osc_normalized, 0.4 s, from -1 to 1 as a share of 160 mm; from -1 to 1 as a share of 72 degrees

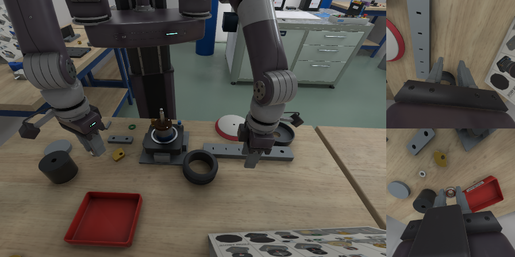R 466 -225 123, -1 1 -100, 70 71 0, 27. L 601 181 96, 0 0 -100, 93 -35 0, 36. Base. Camera 851 -71 499, -69 23 -68, 30 95 2

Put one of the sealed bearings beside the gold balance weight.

[0.006, -0.057, -0.452, 0.001, -0.001, -0.026, 1.00, 0.000, 0.000, 0.000, 0.000, 0.000, 0.000, 0.23, 0.000, 0.000, 0.000]
